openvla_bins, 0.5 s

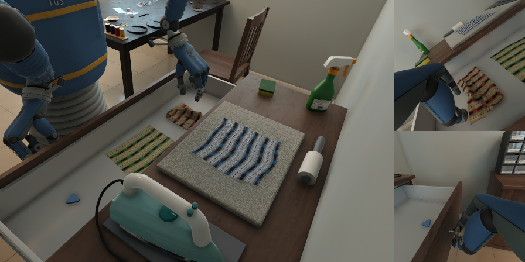R -509 110 873, 35 87 33, -59 49 -65, 7, tips 26 45 198, 33 84 199, 11 72 101, -19 69 90. L -31 -174 1196, -6 76 64, -82 -41 41, 32, tips 27 -35 198, 27 -115 200, 11 -70 119, -18 -65 106. Camera 730, 8 -75 -65

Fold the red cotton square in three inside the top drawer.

128 128 128 128 128 128 0 128 128 128 128 128 128 128 128 128 128 128 128 132 135 128 128 130 130 131 127 155 128 128 101 128 128 128 128 128 128 128
